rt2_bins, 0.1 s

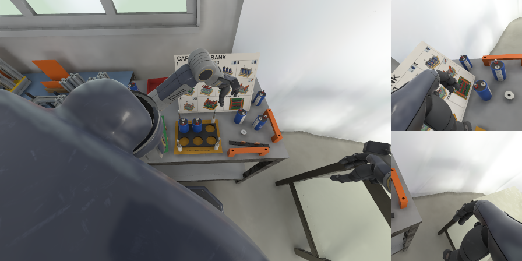R 458 -216 215, 3 12 -99, 98 -18 0, 57, tips 15 11 125, 24 83 125, 6 83 125, -10 40 66, -22 40 59. L 478 222 200, 8 -15 -99, -100 5 -9, 66, tips 15 -7 124, 24 -87 125, 6 -89 125, -10 -40 66, -21 -39 60. Base. Head 43 60. Camera 82 46 624, 37 34 -86, 68 -73 0

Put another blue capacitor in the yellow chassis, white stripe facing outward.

0 128 128 128 128 128 128 102 128 128 128 128 128 128 128 128 128 128 128 128 128 128 128 139 113 121 128 130 130 79 128 128 128 128 128 128 128 128 128 128 128 128 128 128 128 128 128 128 128 128
